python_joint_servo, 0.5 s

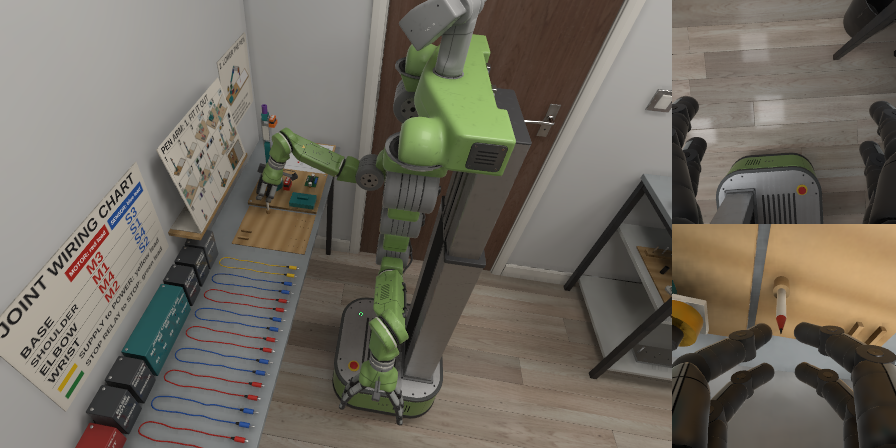R joints 1 -10 46 75 151 109 40, 568 -185 84, 36 9 -93, -26 97 -1, 16, tips 18 -16 147, 18 16 146, -18 16 146, -18 -16 146. L joints 90 -22 -1 131 148 106 -129, 88 490 22, 3 34 -94, 100 -9 0, 126, tips 18 74 147, 18 -74 147, -18 -74 147, -18 74 147. Torso joints 709. Base. Camera 157 902 1082, 8 -70 -71, -99 -16 4
right.servo_j([0.026, -0.177, 0.800, 1.315, 2.630, 1.905, 0.690])
right.gripper.move(0.016)
right.move_thumb(0.018, -0.016, 0.147)
right.move_index(0.018, 0.016, 0.146)
right.move_middle(-0.018, 0.016, 0.146)
right.move_ring(-0.018, -0.016, 0.146)
left.servo_j([1.568, -0.385, -0.014, 2.282, 2.580, 1.855, -2.243])
left.gripper.move(0.126)
left.move_thumb(0.018, 0.074, 0.147)
left.move_index(0.018, -0.074, 0.147)
left.move_middle(-0.018, -0.074, 0.147)
left.move_ring(-0.018, 0.074, 0.147)
torso.move(0.709)
base.move(0.000, 0.000, 0.000)

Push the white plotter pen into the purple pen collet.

right.servo_j([0.027, -0.158, 0.778, 1.296, 2.645, 1.875, 0.702])
right.move_thumb(0.018, -0.017, 0.147)
right.move_middle(-0.018, 0.017, 0.146)
right.move_ring(-0.018, -0.017, 0.146)
left.servo_j([1.567, -0.385, -0.014, 2.282, 2.580, 1.855, -2.243])
